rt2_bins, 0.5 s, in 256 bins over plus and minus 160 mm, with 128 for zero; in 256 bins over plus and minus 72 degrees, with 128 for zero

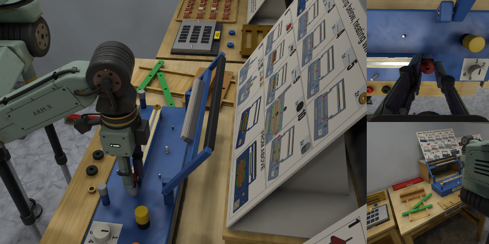R 598 -352 114, -1 0 -100, 0 -100 0, 22. Base. Camera 793 -821 660, -13 76 -64, 99 14 -4

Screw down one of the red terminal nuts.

0 128 128 128 128 128 99 255 128 128 128
